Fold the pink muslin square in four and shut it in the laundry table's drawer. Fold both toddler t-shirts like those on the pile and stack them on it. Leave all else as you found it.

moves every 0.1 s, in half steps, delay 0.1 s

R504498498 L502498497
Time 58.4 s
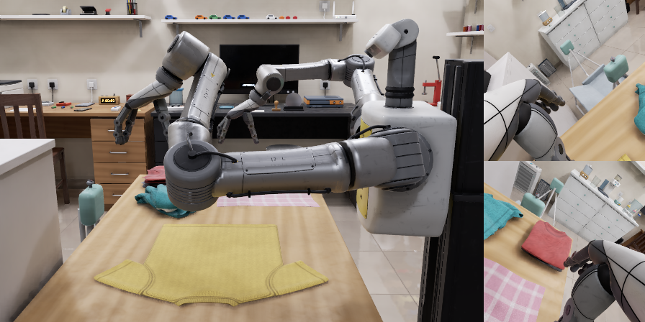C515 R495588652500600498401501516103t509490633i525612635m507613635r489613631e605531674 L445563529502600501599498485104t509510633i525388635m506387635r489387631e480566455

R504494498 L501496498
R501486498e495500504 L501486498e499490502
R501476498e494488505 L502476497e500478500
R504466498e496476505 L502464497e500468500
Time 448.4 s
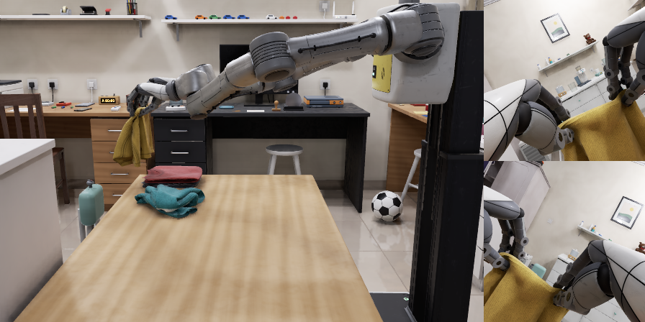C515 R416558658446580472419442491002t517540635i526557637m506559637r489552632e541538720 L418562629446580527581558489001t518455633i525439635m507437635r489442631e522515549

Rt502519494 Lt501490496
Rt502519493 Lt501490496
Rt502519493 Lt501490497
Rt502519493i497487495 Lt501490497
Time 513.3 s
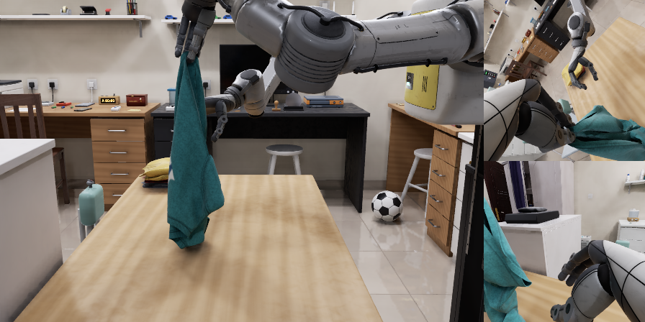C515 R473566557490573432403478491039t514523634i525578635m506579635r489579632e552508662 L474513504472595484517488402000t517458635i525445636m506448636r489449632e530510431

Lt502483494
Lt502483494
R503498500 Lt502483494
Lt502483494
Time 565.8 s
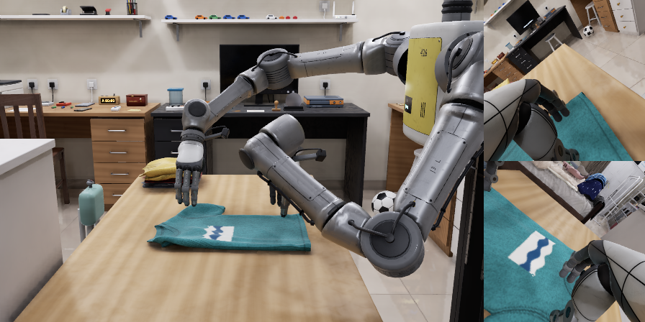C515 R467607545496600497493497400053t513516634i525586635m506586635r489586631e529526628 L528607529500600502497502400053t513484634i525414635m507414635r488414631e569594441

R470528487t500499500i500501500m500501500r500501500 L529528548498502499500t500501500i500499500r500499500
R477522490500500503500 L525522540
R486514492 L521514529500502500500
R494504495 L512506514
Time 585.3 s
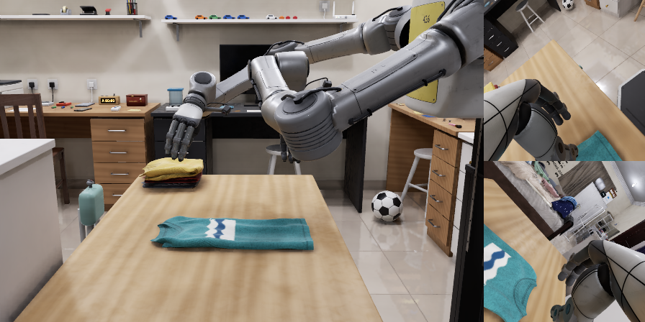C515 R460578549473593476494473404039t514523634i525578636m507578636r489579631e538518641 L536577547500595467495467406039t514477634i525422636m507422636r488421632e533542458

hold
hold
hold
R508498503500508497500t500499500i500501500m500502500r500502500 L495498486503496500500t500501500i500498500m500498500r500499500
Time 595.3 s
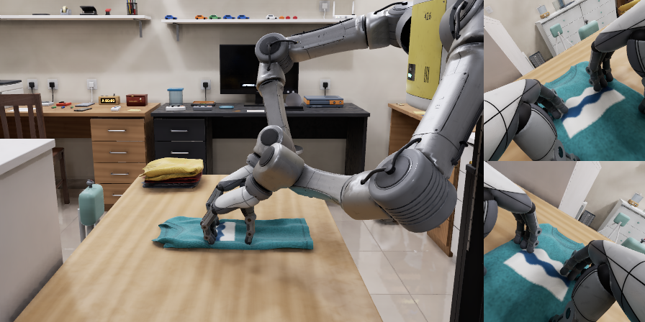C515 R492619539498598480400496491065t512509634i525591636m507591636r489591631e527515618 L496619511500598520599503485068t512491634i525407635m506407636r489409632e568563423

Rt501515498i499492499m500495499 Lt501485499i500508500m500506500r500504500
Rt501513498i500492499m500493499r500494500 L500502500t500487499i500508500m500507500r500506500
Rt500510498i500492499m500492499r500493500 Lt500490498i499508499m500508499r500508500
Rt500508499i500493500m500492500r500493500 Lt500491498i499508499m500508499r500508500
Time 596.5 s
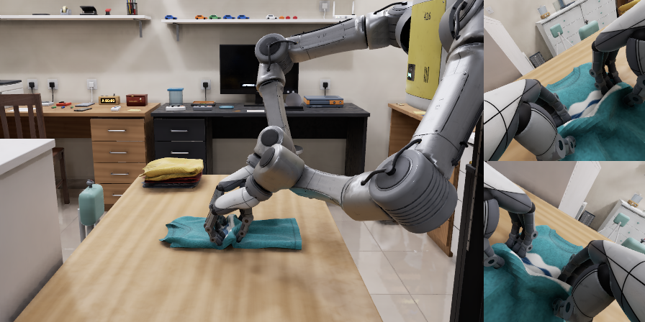C515 R492619539498598480400496491024t516532632i524571634m507575634r489572631e527516618 L496619511500598520599503485023t516466632i524428634m507425634r489427632e569564423

Rt500506499i500496500m500495500r500497500 L502500501t499495499i500504500m500504500
Rt499504499i500496500r500496500 Lt499496499i500504500m500504500r500503500
Rt499504499m500495500r500496500e505512506 Lt499496499i500504500m500504500r500503500
Rt499504499i500497499r500496500 Lt499496499m500504499r500504500
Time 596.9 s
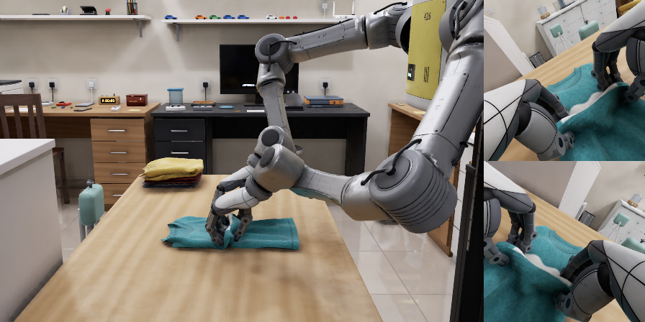C515 R492619539497598480400496491011t517540631i524566634m507570635r489568631e527516619 L496619511499598520599503485013t517460631i524433634m507429635r489430632e569564423

R502498501t499504499i500497499m499496499 Lt499496499i500503499m500504499
Rt499505499i500496499m499496499r500497500 Lt499496499i500503499r500503500
Rt499505499 Lt499496500
R502500501t499505499 L501498498t499496499i500503500m500502500
Rt500505499i499496500m500497500r500498500 Lt499496499m500503500r500502499
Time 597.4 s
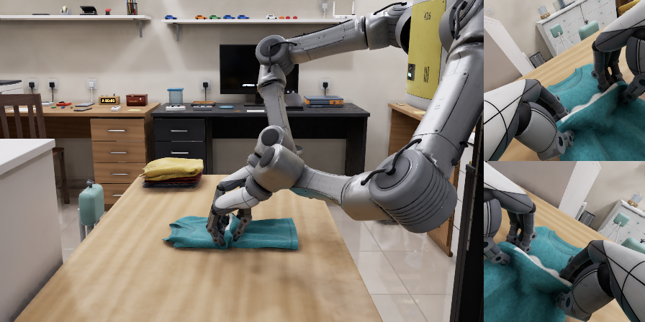C515 R492619539498598480400496491007t517541632i525563634m506566634r489564632e528517620 L496619511499598520599504485008t517458631i524435634m507433634r489434632e569564424

Rt500506498i499496499 Lt499495499i500504500r500503499
Rt500506498i499495499m500496499r500498500 Lt500495499i499504499m499503500
Rt500507498r500498500 Lt500494498i499505498m499504499r500503500
Rt500507498 Lt500494498
R503498500t500507498r500498499 Lt500494498i500505499m500504499r500503500
Rt500507498i500495499 L502498501t500494498
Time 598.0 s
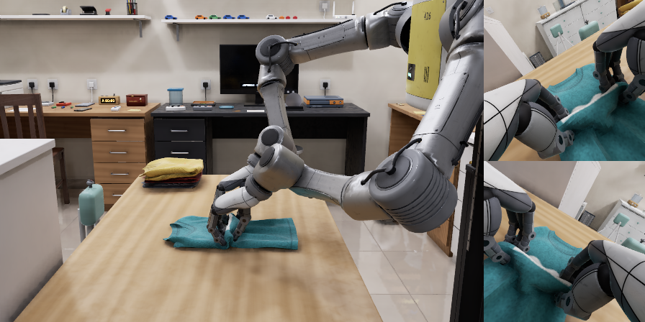C515 R492619539498598480400496491005t517542632i524563634m506564634r489562632e528517620 L496619511500598520599503485006t517458632i524436634m506435635r489437632e569563423

R502498501t500507498 Lt500494498
Rt500507497m500496499r500499500 Lt500493498
R502498501t500508497i499494498r500498500 Lt500492498i499505498
Rt500508497 Lt500492498m500504499
Rt500508498 Lt500492498r500502500
Rt500508497 Lt500492498i499506499
R502496501t500509497 L502496501t500492497
R502490501t500509497 L502490501t500491497m500505498r500502499
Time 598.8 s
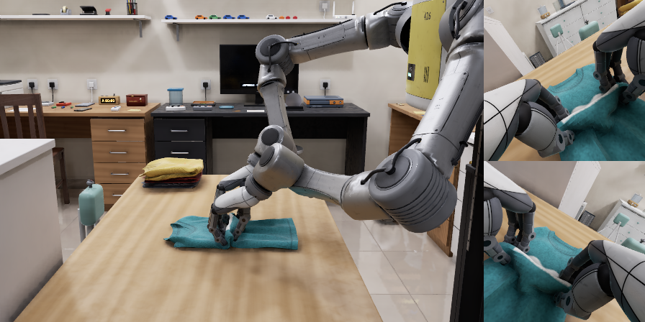C515 R492619539498598480400496491005t517541633i524562635m506563634r489560631e528516620 L496619511500598520599503485005t517457633i524437635m506436635r489439632e568563423

R500482500t500509497 L500484500t500491497i500507498r500503499
R500474500t500509497 L500476500500500503500t500491497
R500466500499500502500t500509497m500497499 L500468500t500490497e488484493
R499462502t500509497 L502462501t501490497
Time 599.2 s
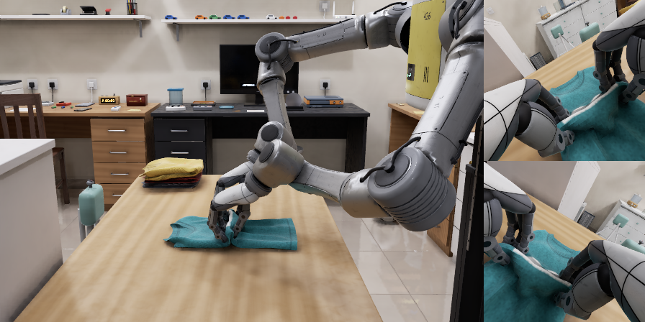C515 R492616539498598480400496491005t517542632i524562635m506563634r489560631e527514621 L495616511499598520599504485004t517458633i525438635m507437635r489441631e568562423

R499462502t500509497 L500460500t501490497
R502464501502500501500t500509497r500499500e494470498 L500462500t501490497i499507498m500505499
R502468501t500509497i499494498e496474499 L500468500t501490497
R500474500t500509497e497480500 L503476500499500502500t501489496
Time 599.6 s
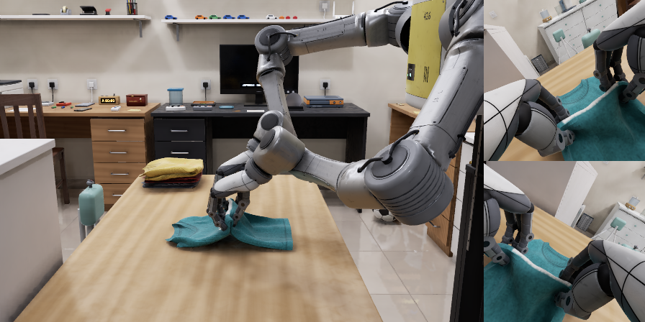C515 R492608539497598480401495491004t517542632i524562635m506563634r489560631e527508622 L495608511498598520599505485004t517458633i525438635m507437635r489441631e565559421

R502484501499500502500t500509497e498490499 L502484501t501489496i499508497m499505498r500502500
Rt500509497e500498500 L502492501t501488496
R502496501t500509497 Lt501489496
Rt500509497 Lt501488496
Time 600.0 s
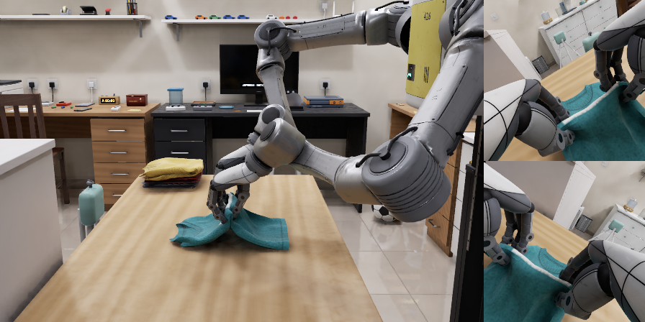C515 R492605539496598479401494492005t517542632i524562635m506563634r489559632e526506622 L495605511498598520599505485004t517458633i525438635m506437636r489442632e564558420

Rt500509497 Lt501488496
Rt500509497 Lt501488496
R503496500t500509497 L502494501t501488496
R501490498t500509497 L502488501t501488496
R501482498t500509497 L500482500t501488496
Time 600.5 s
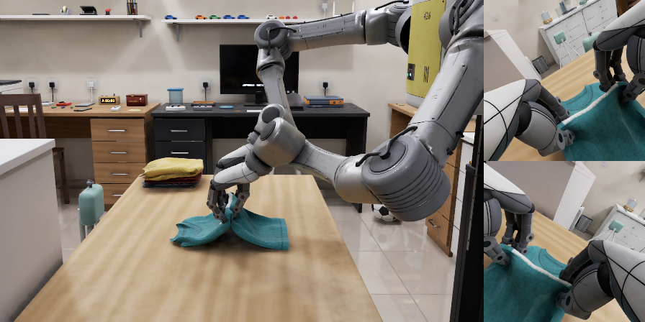C515 R492604539496598479401494492004t517542633i524562635m506563634r489559632e527505623 L495604511498598520599505485004t517458633i525438635m506437636r489442632e564557420

R500478500t500509497 L500478500t501488496
R502476501t500509497 L502476501t501488496
R503474500t500509497 L500474503t501488496
R503472500t500509497e497472498 L500472503t501488496
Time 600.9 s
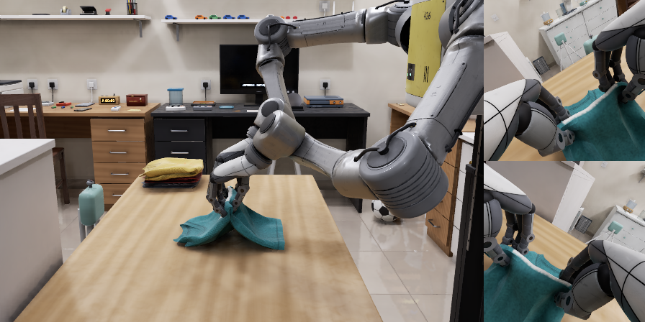C515 R491600539496598479401494492004t517542633i524562635m506563634r489559632e526503623 L495600511498598520599505485004t517458634i525438635m506437636r489442632e563556420

R500470500t500509497 L502470501t501488496
R500472500t500509497 L500470500t501488496
R503472500t500509497 L500470500t501488496
R503474502t500509497 L502472501t501488496e488482496
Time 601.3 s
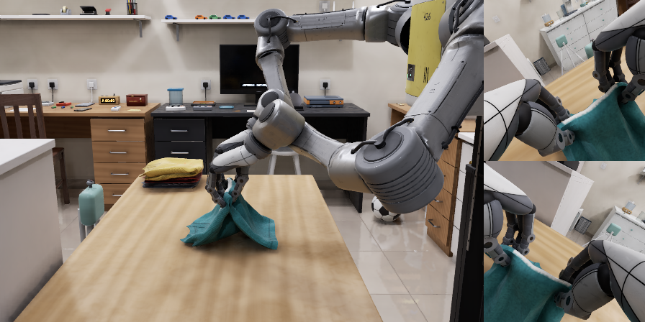C515 R491594539496598479401494492004t517542633i524562635m506563634r489559632e526497623 L494594511498598520599505485004t517458634i525438635m506437636r489442632e561554419

R500474503t500509497 L502474501t501488496e488482496
R502476501t500509497 L502476501t501488496
R502478501t500509497 L502476501t501488496
R502478501t500509497 L500476500t501488496
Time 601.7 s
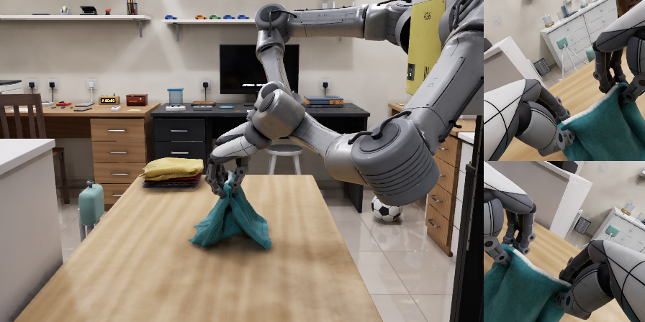C515 R491589539496598479401494491004t517542633i524562635m506563634r489559632e526493624 L494589511498598520599505485004t517458634i525438635m506437636r489442632e559551418

R500478500t500509497 L500478500t501488496
R500478500t500509497 L502478501t501488496
R502478501t500509497e500476497 L502478501t501488496
R502478501t500509497e500476497 L502478501t501488496
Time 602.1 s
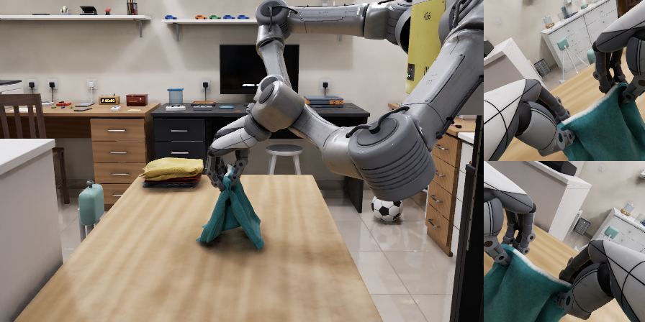C515 R491585539496598479401494492004t517542633i524562635m506563634r489559632e527490625 L494585511498598520599505485004t517458634i525438635m506437636r489442632e558549418

R500478500t500509497 L503480500t501488496
R500480500t500509497 L503480500t501488496
R500480500t500509497 L500480500t501488496
R502478501t500509497 L500480500t501488496
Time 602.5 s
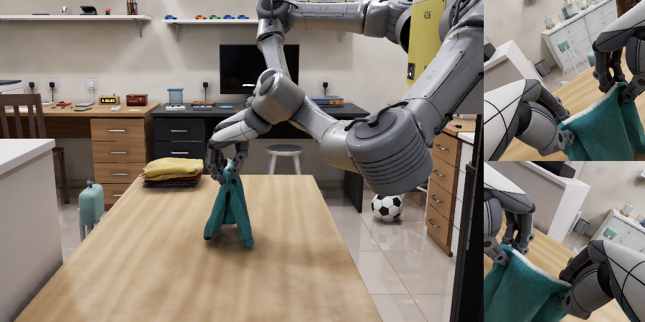C515 R491581539496598479401494492004t517542633i524562635m506563634r489559632e527485625 L494581511498598520599505485004t517458634i525438635m506437636r489442632e557546418

R502478501t500509497 L502478501t501488496
R502478501t500509497 L502476501t501488496
R499478502t500509497 L502476501t501488496
R499476502t500509497 L502476501502500501500t501488496
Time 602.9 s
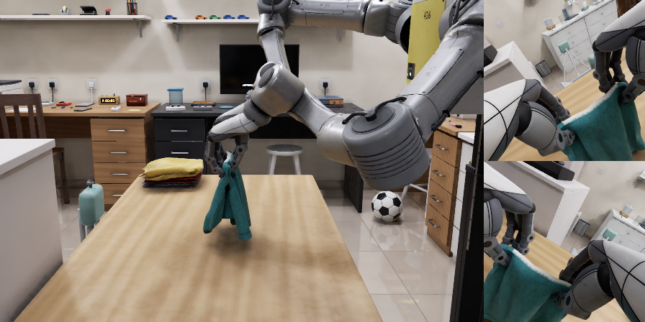C515 R490577539496598479401494491004t517542633i524562635m506563634r489559632e527482625 L494577511498598520599505485004t517458634i525438635m506437636r489442632e555544417

R499476502t500509497 L499476502t501488496
R502476501500500503500t500509497e502480497 L500476500500500503500t501488496
R500474500t500509497 L500474500t501488496e488486499
R500472500499500504500t500509497 L500474500499500504500t501488496e490484497
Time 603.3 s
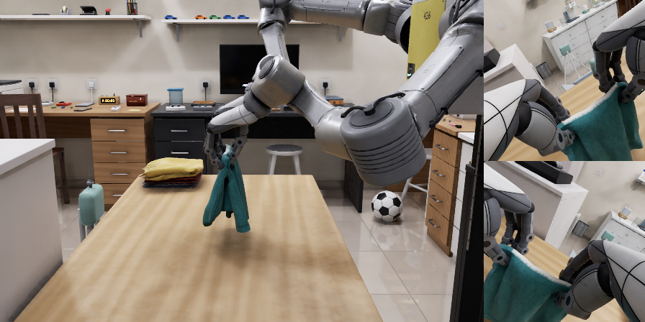C515 R490572539495598479401493491004t517542633i524562635m506563634r489559632e528478626 L493572511496598520599507485004t517458634i525438635m506437636r489442632e554543417

R500474500t500509497 L500474500t501488496
R499472502500500503500t500509497 L499474502500500503500t501488496
R496470502500500503500t500509497 L496470502502500504500t501488496
R494468501499500504500t500509497 L494466501501500506500t501488496
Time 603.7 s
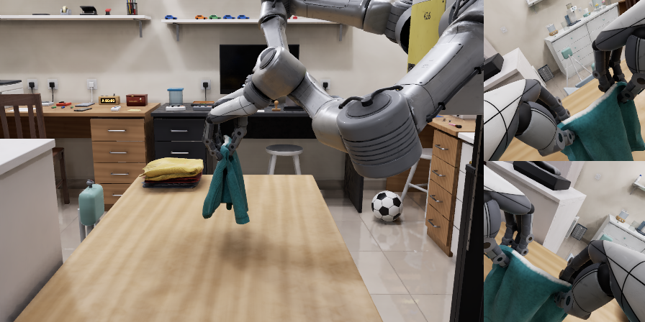C515 R489566539492598479401491491004t517542633i524562635m506563634r489559632e529474626 L493567511494598520599509485004t517458634i525438635m506437636r489442632e552540416

R493466499499500504500t500509497 L494464501t501488496
R492466501501500506500t500509497e506478499 L493464502500500503500t501488496
R490464503501500506500t500509497e507474498 L492464501501500506500t501488496
R493466502499500504500t500509497 L492466501501500506500t501488496
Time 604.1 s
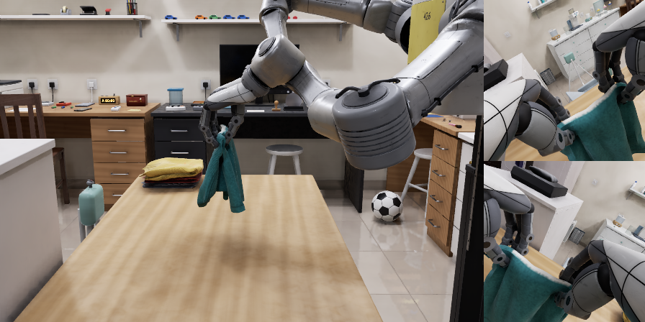C515 R487559539489597479401487491004t517542633i524562635m506563635r489559632e531470627 L491559511491597521598512485004t517458634i525438635m506437636r489442632e550537417

R494468501499500504500t500509497 L492470501501500506500t501488496
R496474502t500509497 L493474502t501488496
R496478502500500503500t500509497 L493478502500500503500t501488496
R497486500t500509497 L496484502t501488496
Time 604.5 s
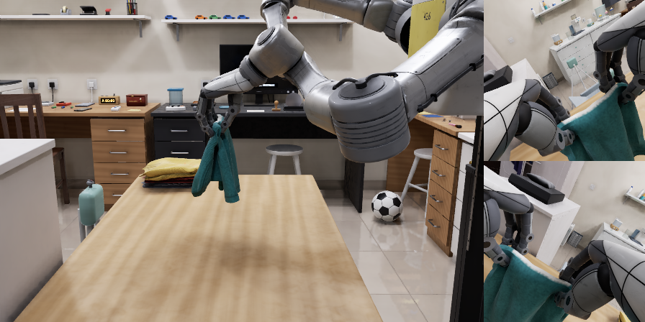C515 R485553539487597479402485492004t517542633i524562635m506563635r489559632e532466628 L488554511488597521598515486004t517458634i525438635m506437636r489442632e549534417

R499494502t500509497 Lt501488496
Rt500509497 Lt501488496m500506498
Rt500509497 Lt501488496
R504498501499500502500t500509497 Lt501488496
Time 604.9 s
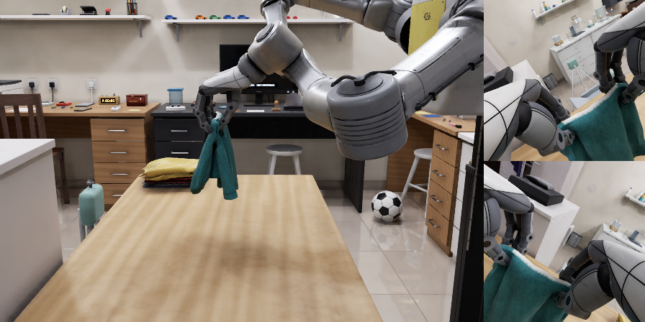C515 R484552539486597479402484491004t517542633i524562635m506563635r489559632e533465628 L488552511488597521598516486004t517458634i525438635m506438636r489442632e548533417

Rt500509497 Lt501488496r500502500
Rt500509497m500496499 Lt501488496
Rt500509497 Lt501488496
Rt500509497 Lt501488496
Rt500509497r500499500 Lt501488496
R502498501t500509497i499493498 Lt501488496
Rt500509497 Lt501488496
Rt500509497 Lt501488496
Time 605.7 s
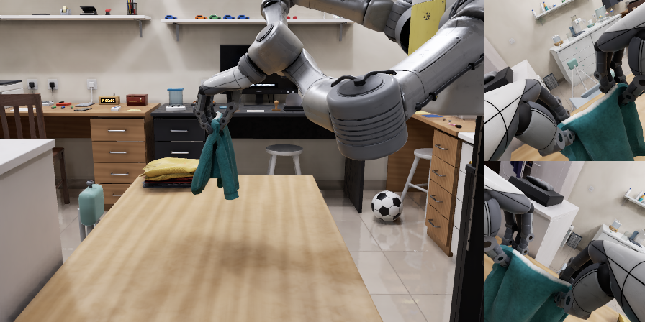C515 R484552539486597478402483492004t517542633i524562635m507563635r489559632e533465628 L488552511488597521598516486004t517458634i525438635m506438636r489443632e548533417

Rt500509497 Lt501488496
Rt500510497 Lt501488496
Rt500510497 Lt501488496
Rt500510497 Lt501488496
Rt500510497m500496499r500498499 Lt501488496
Rt500510497 Lt501488496
Rt500510496i499492497 Lt501488496
Rt501510496m499495498 Lt501488496
Rt501510496 Lt501488496
Rt501511497 Lt501488496
Rt501511497r500499500 Lt501488496
Rt501511497 Lt501488496
Rt501511496 Lt501488496
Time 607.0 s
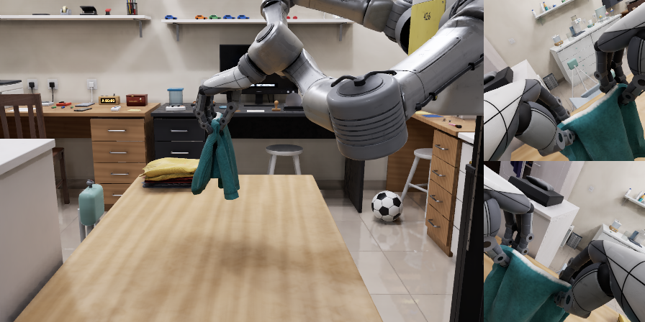C515 R484552539486597478402483492004t517542633i524562635m506562635r489558632e533465628 L488552511488597521598516486004t517458634i525438635m506438636r489443632e548533417

Rt501511496 Lt501488496
Rt501511496 Lt501488496
Rt501511496 Lt501488496
Rt501511496 Lt501488496
Rt501511496 Lt501488496
Rt501511496 Lt501488496
Rt501511496 Lt501488496 B500496500
Rt501511496 Lt501488496 B500487500
Rt501511496 Lt501488496 B500476500
Rt501511496 Lt501488496 B500465500
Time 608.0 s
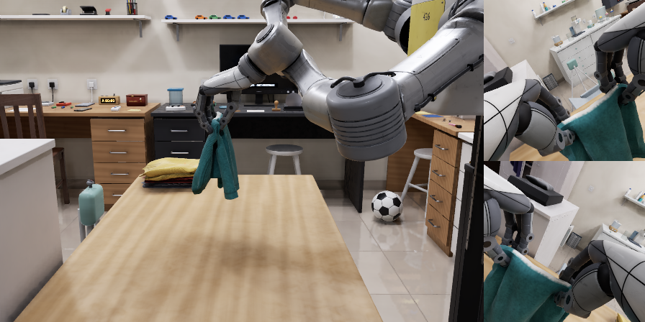C515 R484552542486597479402483491004t517542633i524562635m506562635r489558632e533465631 L488553513488597522598516486004t517458634i525438635m506438636r489443632e548533419

Rt501511496 Lt501488496 B500455500
Rt501511496 Lt501488496 B500447500
Rt501511496 Lt501488496 B500441500
Rt501511496 Lt501488496 B500436500
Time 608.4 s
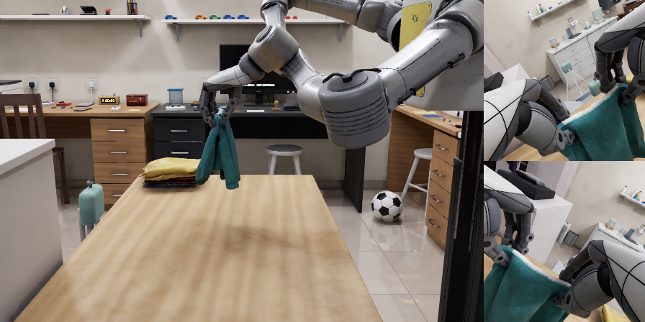C515 R485552563486597478402484492004t517542633i524562635m506562635r489558632e533465649 L488552535488597521598516485004t517458634i525438635m506438636r489443632e548533438

Rt501511496 Lt501488496 B500433500
Rt501511496 Lt501488496 B500432500
Rt501511496 Lt501488496 B500433500
Rt501511496 Lt501488496 B500436500
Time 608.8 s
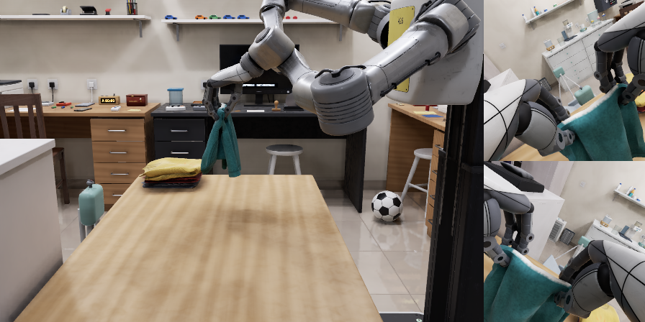C515 R485552591486597478402483492004t517542633i524562635m506562635r489558632e533465677 L489552563488597521598516486004t517458634i525438635m506438636r489443632e549533465

Rt501511496 Lt501488496 B500440500
Rt501511496 Lt501488496 B500446500
Rt501511496 Lt501488496 B500454500
Rt501511496 Lt501488496 B500464500
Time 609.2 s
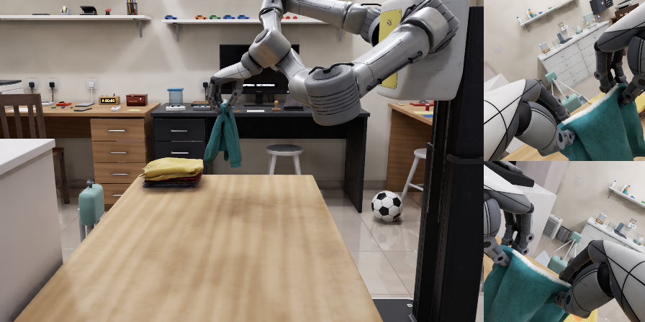C515 R485552616486596478402483491004t517542633i524562635m506562635r489558632e534465702 L489552588488597521598516486004t517458634i525438635m506438636r489443632e549533491

Rt501511496 Lt501488496 B500475500
Rt501511496 Lt501488496 B500486500
Rt501511496 Lt501488496
Rt501511496 Lt501488496
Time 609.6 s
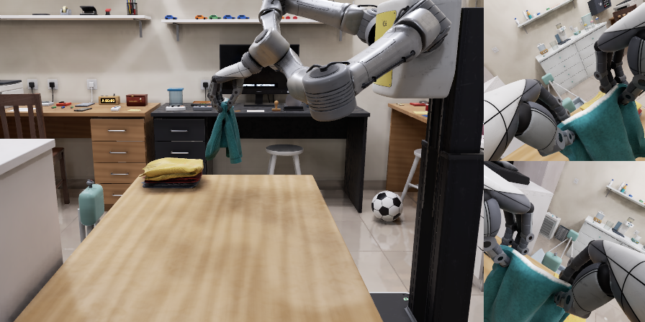C515 R486552626486596478402483492004t517542633i524562635m506562635r489558632e534465714 L489552597488597521598516486004t517458634i525438635m506438636r489443632e549533502

Rt501511496 Lt501488496
Rt501511496 Lt501488496
Rt501511496 Lt501488496
Rt501511496 Lt501488496
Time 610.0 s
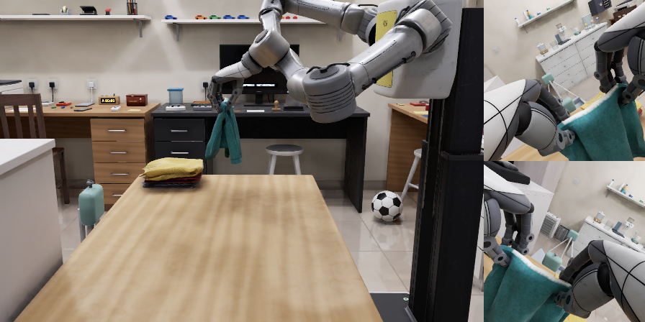C515 R486552625486597478402483491004t517542633i524562635m506562635r489558632e534465714 L489552596488597521598516486004t517458634i525438635m506438636r489443632e549533502

Rt501511496 Lt501488496
Rt501511496 Lt501488496
Rt501511496 Lt501488496
Rt501511496 Lt501488496
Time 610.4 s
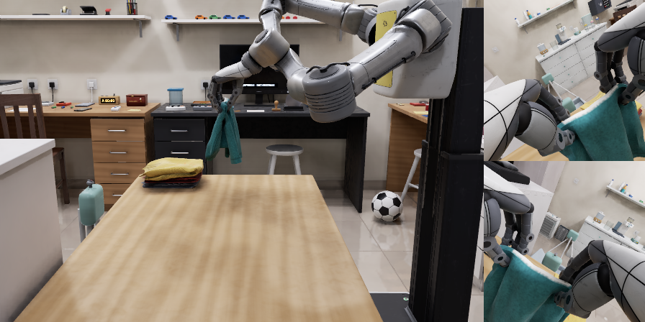C515 R486552625486597478402483492004t517542633i524562635m506562635r489558632e534465714 L489552597488597521598516486004t517458634i525438635m506438636r489443632e549533503

Rt501511496 Lt501488496
R502498501t501511496 L502498501t501488496
R492498507500500503500t501511496 L492496507500500503500t501488496
R479496514499500504500t501511496 L481494515501500506500t501488496
R470494522498500506500t501511496 L470494522501500506500t501488496
R463492527499498507500t501511496 L464494523501498506500t501488496
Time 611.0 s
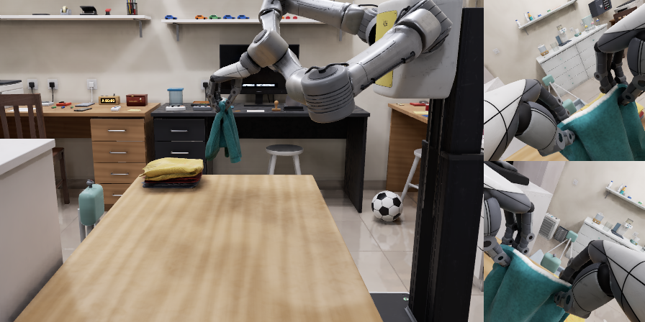C515 R483552626484596478402482491004t517542633i524562635m506562635r489558632e534466715 L487552598486597522597517486004t517458634i525438635m506438636r489443632e548534504

R461492530498498509500t501511496e508506522 L461492528501498508500t501488496
R460492532498498509500t501511496e508510522 L459490529501498511500t501488496
R458492531498498509500t501511496e507516521 L458490531501500511500t501488496
R453492532500500510500t501511496e505518519 L457490532501500511500t501488496
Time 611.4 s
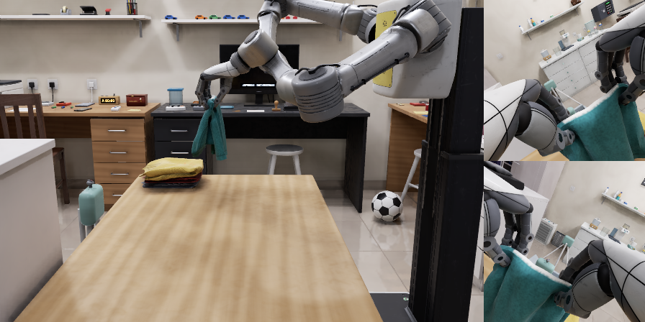C515 R474550632479595477403477490004t517542633i524562635m506562635r489558632e536467720 L478551603481596522597522487004t517458634i525438635m506438636r489443632e544534511

R447492532499500512500t501511497e503518515 L453492534501500511500t501488496
R447494532499500512500t501511497e504520518 L449492533501498511500t501488496
R450494532499500512500t501511496 L448492531503498512500t501488496
R452494529499498512500t501511496 L452494529503500512500t501488496
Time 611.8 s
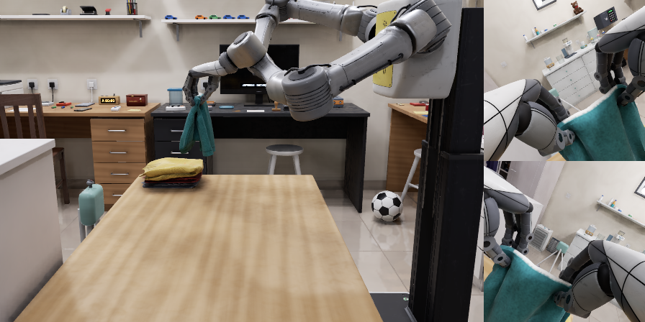C515 R463549638473593477405470490004t517542633i524562635m506562636r489558632e537470724 L467550610474594522595529487004t517458634i525438635m506438636r489443632e539535519

R453494527497498510500t501511496 L453494527503500512500t501488496
R455496526498500509500t501511496 L456496521501500511500t501488496
R454498523499500512500t501511496 L457498520501500511500t501488496e488500529
R455500518499500512500t501511496 L456500517503500512500t501488496e489502530
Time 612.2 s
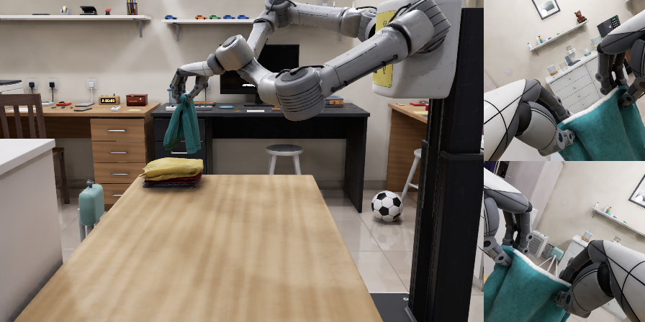C515 R452548645467591476408463489004t517542633i524562635m506562636r489558632e538476727 L456549616467591523592536488004t517458634i525438635m506438636r489443632e536536526

R454500517499500512500t501510497 L455502516503498512500t501488496e491506531
R452500516499500512500t501510497e489536491 L455504516503498512500t501488496
R449502516497502513500t501510497e489542491 L452504516503500512500t501488496
R449504516497502513500t501511496e489552491 L449504516503500512500t501488496
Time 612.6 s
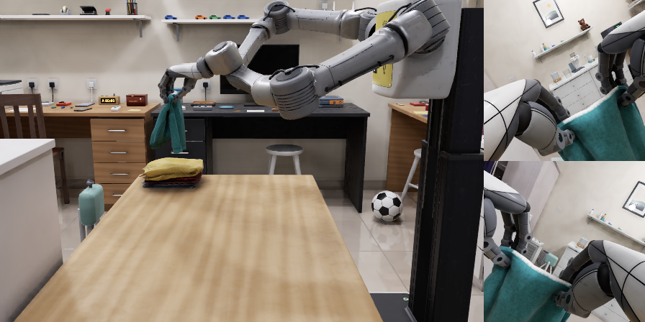C515 R441548649460588475411456489004t517542633i524562635m506562636r489558632e537482727 L445550620460588524589544489004t517458634i525438635m506438636r489443632e534536532

R451506517497500513500t501511496r500499500e492552494 L448506515502500514500t501488496
R452506516499500514500t501511496 L451508515502500514500t501488496
R455506516499500514500t501510497 L452508513502500514500t501488496
R455506516497500513500t501510497 L453504512505500514500t501488496
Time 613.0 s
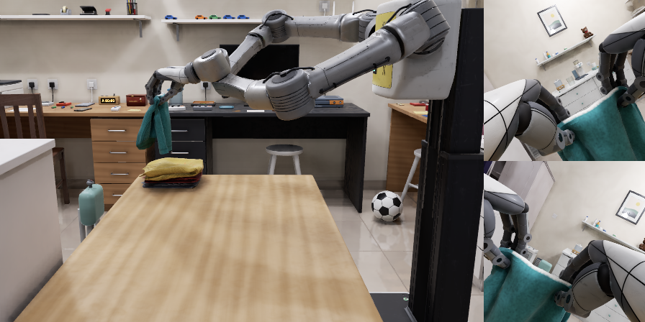C515 R430550652452584474415448490003t517542633i524563635m506562636r489558632e536491726 L434551624453584525585551489003t517458634i525438635m506438636r489443632e532538540

R459508514499500512500t501510497 L457506512503500512500t501488496
R463506512499500512500t501510496 L461506510501500511500t501488496
R467504510499500512500t501510496i499491497 L467506507501500511500t501488496
R470504509498500509500t501510496e496550479 L471504505503500510500t501488496
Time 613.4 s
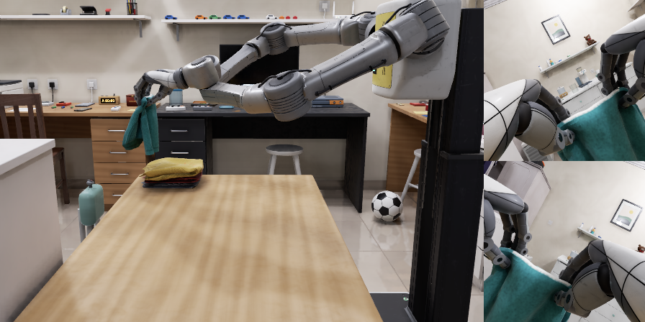C515 R420551655445579473420441491004t517542633i524562635m506562636r489557632e535502725 L423553627446580526581558489003t517458634i525438635m506438636r489443632e531539549

R477504507498500509500t501510497e494542478 L476502504504500508500t501488496
R482502504t501511497e496538479 L482500504502498507500t501488496
R490502503t501511497 L492502501t501488496
Rt501511496 L498496499500500503500t501488496
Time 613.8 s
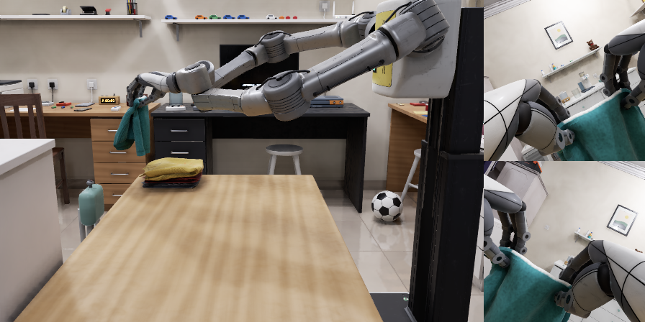C515 R414553657441576472423437491004t517542633i524562635m506562636r489557632e534510722 L417554629442577527577563490003t517458634i525438635m506438636r489443632e532540555

R504496498500502503500t501511496r500498499 Lt501488496
Rt501511496m500494498 Lt501488496
Rt501511496 Lt501488496
Rt501511496r500499500 Lt501488496
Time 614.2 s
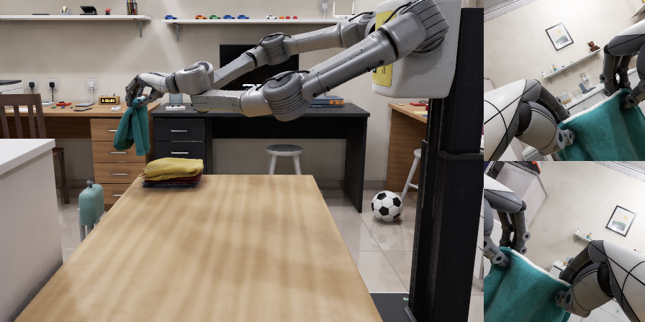C515 R413553658440575473423436492003t517543633i524562635m506562636r489557631e534511722 L417554629441576527577563490003t517458634i525438635m506438636r489443632e532540556

Rt501511496 Lt501488496
Rt501511496 Lt501488496
R505494496t501511496 Lt501488496
Rt501511496 Lt501488496
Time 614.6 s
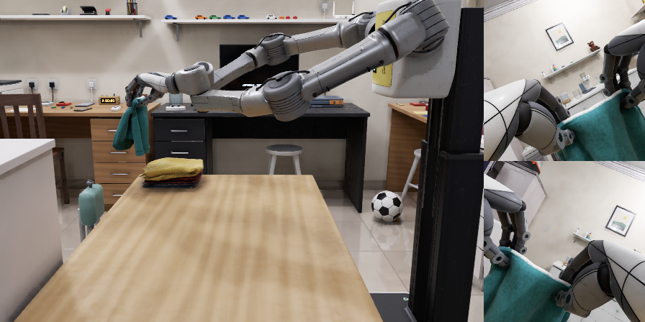C515 R413553658440575473423436492003t517542633i524562635m506562636r488557632e534511721 L416554629441576527577563490003t517458634i525438635m506438636r489443632e532540556

Rt501511496 Lt501488496
Rt501511496 Lt501488496
Rt501511496 Lt501488496
Rt501511496 Lt501488496
